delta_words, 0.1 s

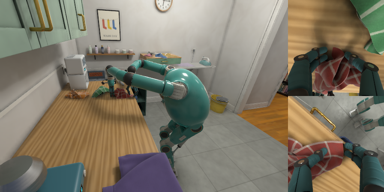R -96 532 1104, 0 100 0, 85 0 -52, 43, tips 0 -31 145, 12 29 146, -12 30 147. L -282 531 1093, 0 100 0, -25 0 97, 44, tips 0 31 145, 12 -30 146, -12 -30 147. Base. Camera 1433, 1 44 90, 100 -3 0

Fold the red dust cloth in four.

R down 1 close 1t500500500i500500500m500500500 L down 2 open 1t500500500i500500500m500500500 B500500500
